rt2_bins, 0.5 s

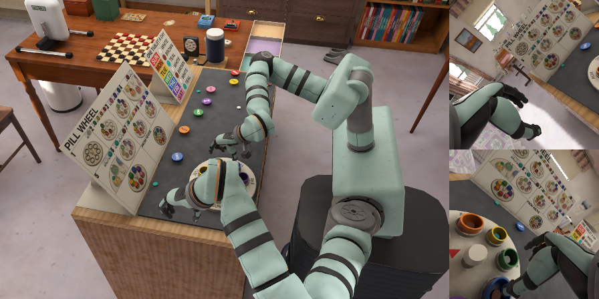R 494 -35 62, 7 -1 -100, 97 -24 7, 50, tips 13 -3 104, 13 82 105, 6 36 62. L 510 300 209, -1 0 -100, -100 7 0, 45, tips 13 -11 105, 18 -69 106, 3 -68 105. Camera 325 713 881, 15 -68 -72, -98 -22 1

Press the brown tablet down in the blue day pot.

0 126 128 120 124 109 135 96 128 128 128 128 128 128 128 128 128 128 128 128 128 128 128 111 128 128 128 128 128 128 128 128 128
